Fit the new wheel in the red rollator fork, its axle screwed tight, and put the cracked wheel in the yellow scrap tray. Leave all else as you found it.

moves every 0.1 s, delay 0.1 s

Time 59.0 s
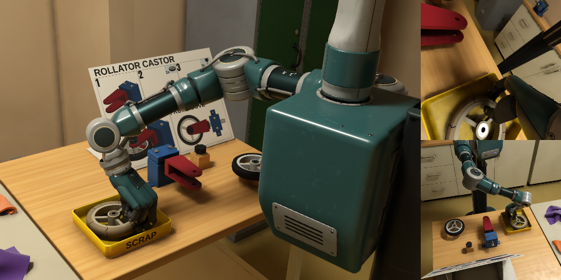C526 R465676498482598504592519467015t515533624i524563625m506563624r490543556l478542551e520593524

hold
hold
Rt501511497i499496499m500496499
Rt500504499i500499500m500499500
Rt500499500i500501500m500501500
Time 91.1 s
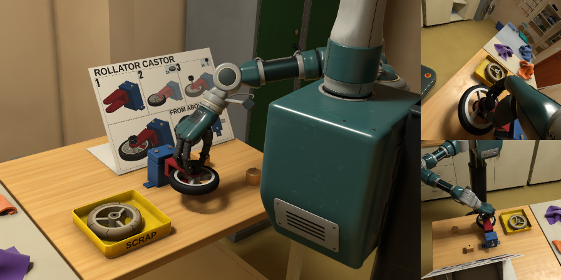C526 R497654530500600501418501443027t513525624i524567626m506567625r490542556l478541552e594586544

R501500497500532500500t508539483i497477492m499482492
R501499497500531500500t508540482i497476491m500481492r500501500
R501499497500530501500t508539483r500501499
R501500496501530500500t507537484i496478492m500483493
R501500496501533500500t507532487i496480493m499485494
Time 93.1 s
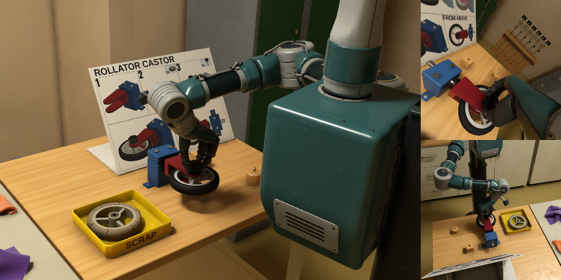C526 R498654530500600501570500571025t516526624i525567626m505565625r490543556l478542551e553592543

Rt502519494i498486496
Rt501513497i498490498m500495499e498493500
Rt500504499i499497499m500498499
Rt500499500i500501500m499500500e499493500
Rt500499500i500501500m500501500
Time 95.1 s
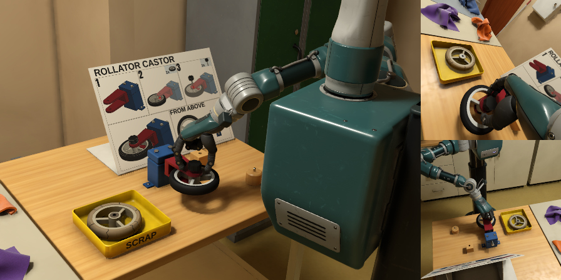C526 R498654530501600501402501519048t515515624i524578626m506578626r490540566l478539559e597578543

R500500500500470501500e496494500
R499500499500470500500e491495501
R499499499500469500500e490502502
R500499499500466500500e488508503
R501499498500461500500e482510504
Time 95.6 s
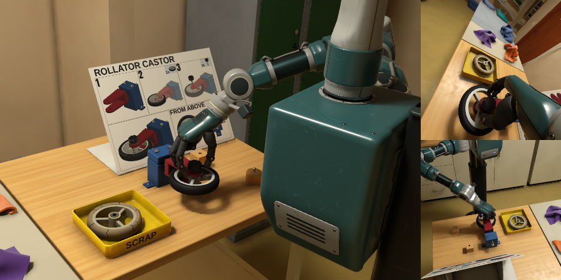C526 R497654530500600501407501463048t515515624i524578626m506578626r490540566l478539559e595576544

R501499498500457500500e474509504
R500499498500452500500e465508504
R499499498500447500500e456506502
R500500498500445499500e451505500
R500499499500446499500e451504497
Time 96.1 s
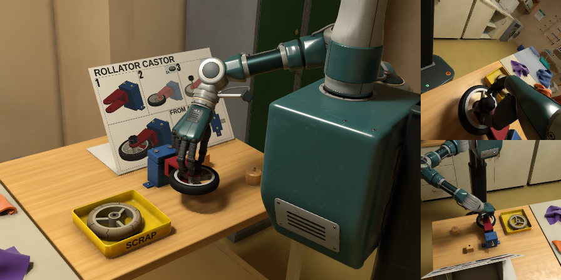C526 R498654530499600501463500407048t515515624i524578626m506578626r490540566l478539559e580580546

R501499498500446499500e452500494
R501501498501445499500e454500491
R500500499501445500500e459498490
R500499499501445499500e464497490
R500499499502446499500e470494490
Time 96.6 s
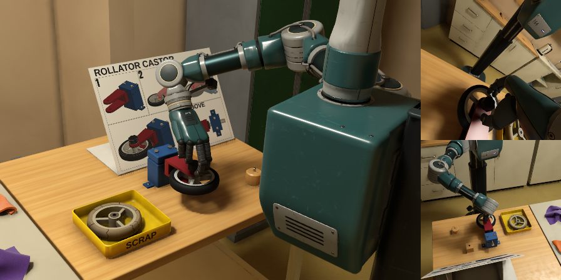C526 R497654530499600499558500419048t515515624i524578626m506578626r490540566l478539559e556581544

R501501499502449500500e476494491
R501500500502458500500
R500498500501471499500
R500499499501486499500
hold
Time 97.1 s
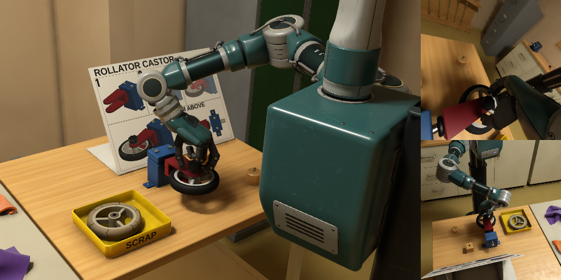C526 R498654530500600500599500486048t515515624i524578626m506578626r490540566l478539559e546578540

hold
R501501499t500504500i500496500m500496500
Rt500509500i500490500m500490500
Rt500512500i500488500m500487500
R500500498500501500500t500510500i500494500m500494500
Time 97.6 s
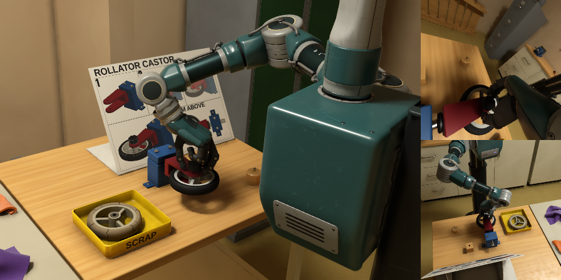C526 R498654530500600500599500490036t515521624i524571626m506572626r490540566l478539559e546578540

Rt500503500i500495500m500495500
R500500499500504500500t501514496i499491498m500493497r500500499l501500499
R501500499500523501500t503531488i497482494m500484493r500500497l501500497
R500500499500543501500t505542480i496477491m499480490e511506505
R501499500500552500500t505539482m499482491r500500497e518505507
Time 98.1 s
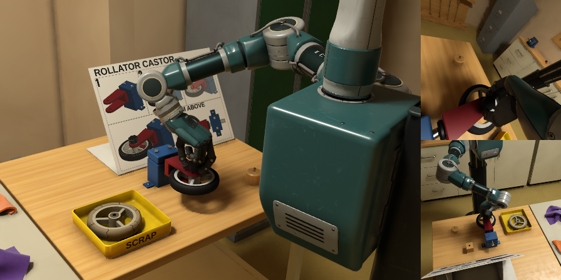C526 R498654530500600500594501467025t514526624i524566625m506565625r490540564l479540558e547579541

R501499499500554500500t506543480i496475491m499479491r500500497l500500498e526505509
R501499498500554501500t506540482i497476491m500480491l500500498e533505510
R501499498500554501500t506535486i498480493m500483493r500500497l500501498e539504510
R502499498500554501500t505528490i498484495m501487495r500500497l501501498e544503509
R502499498500554501500t505521494i498488497m501491497l500501498
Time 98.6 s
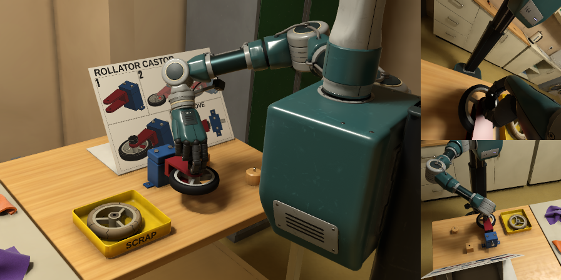C526 R497654530500600501524501403024t513526624i525566625m505565625r490540560l479540554e561581545

R502499497500554501500t505515496i498491498m501494498r500501497l500501498
R502500498500554501500t505512497i498493498m500495498l500500498
R502500498500555501500t505509498i498495498m500497499l500501498
R502500498500553501500t505508499m500497499r499501499
R502500498500545501500t505513497i498492498m500494498r499502500l500501500e529485495
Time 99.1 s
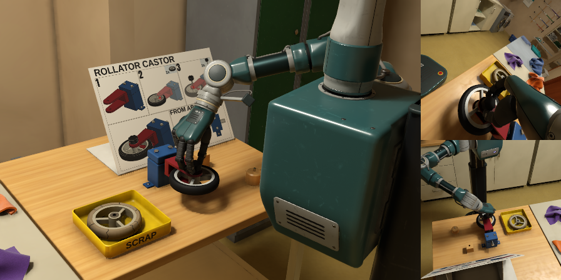C526 R497654530500600501432501427026t514525624i524566625m506566625r490541557l478541551e587581545

R502500498500536501500t505523494i498487497m500489496l500500501
R501500498500531500500t506534487i497481494m500483493r500501501
R501500497500530500500t505535486i497480493m499482492e512499498
R501500496500530500500t505533487m499483493r500500499l500500499e511508498
R502500496501530500500t505531489i497482494m499484494e510515499
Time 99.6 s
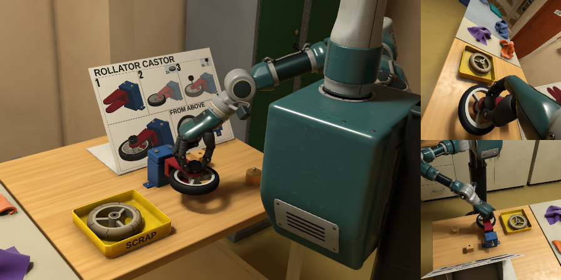C526 R498654530500600500401500483025t515526624i524566626m505566625r490543557l478542552e597576543

R501500497501530500500t504526491i498484495m501487495e507519500
R501500497501534500500t504521494i499487496m501489496r500501499
R501500497501538500500t503516495i499489497m501492497
R501500497501541500500t502511497i498491497m500493497
R501499497501547500500t502509498i498492498m500494498e468505506
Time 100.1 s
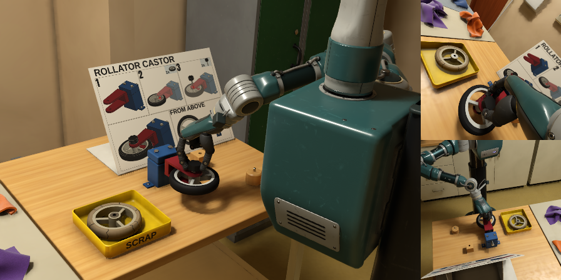C526 R498654530500600500410500544025t515526624i525567626m506566626r490543556l478542551e598583543

R501499497501552500500t502511497i498490497m500493497e454505505
R500498497501554500500t502519494i498486496m500489496r500500501e447505504
R500498497500554500500t503530490i497481494m500484494e444508499
R500498497501554499500t504534487i497480493m500483493e445510496
R500499497501554499500e448507493
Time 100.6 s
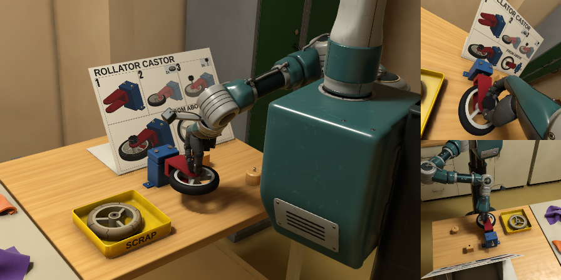C526 R498654530499600499484501599025t516526624i524566626m506566625r490543557l478542551e575587546

R500499497500554499500t504532488i497481494r500500499e453492492
R500499497500551499500t504528490i497483494m499486494e458479491
R500499497501541499500t503524492i497485495m499488495
R499499497501529499500t502520494i497488496m499490496
R500498498500514500500t502516496i497489497m500492497
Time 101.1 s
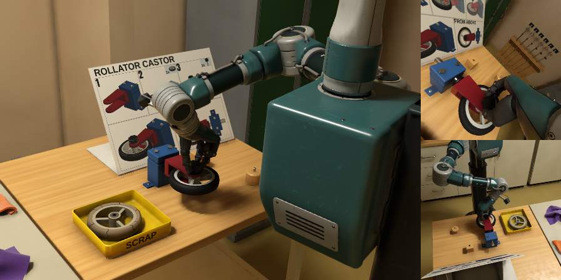C526 R498654530500600501565500576025t516526624i525566626m506566625r490543556l478542551e553584543

R500499498500504500500t502514496i497490497m500493497
Rt502513497m500493498
Rt502514496
Rt501510497i499493498m500495498
Rt500502500i500498500m500499500
R500499499t500499500i500501500m500501500
R500499499500499500500t500499500i500501500m500501500
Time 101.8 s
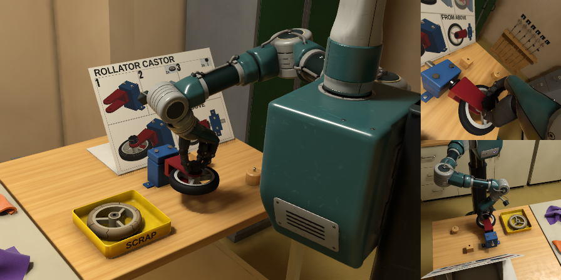C526 R498654530500600501571500571027t516525624i525568626m506567626r490543556l478542551e551585542

R500499499500492500500t500498500i500502500m500502500
R500499498500472500500t500498500i500502500m500502500
R500499498500454500500t500494500i499507499m500507499r500499502l500499501e511456501
R501499499500446500500t499492500i499509499m500511499r500500504l501497503e523458504
R501497499501445500500t499494500r500499504l500499504e539480507
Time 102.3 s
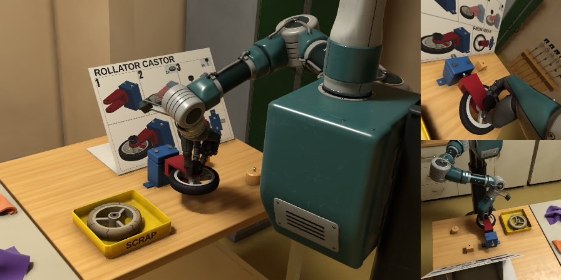C526 R497654530500600500530500595037t516520624i524573625m506572625r490543557l478541551e554578543

R502500499500445500500i500503500m501504500r500497504l501499503e550496509
R501499499500445500500r500497504l500501504e557502507
R500499499500445500500m500498500r500499504l501499505e565513505
R500500499500446500500m500499500r500500504
R500500500500449501500r500500502
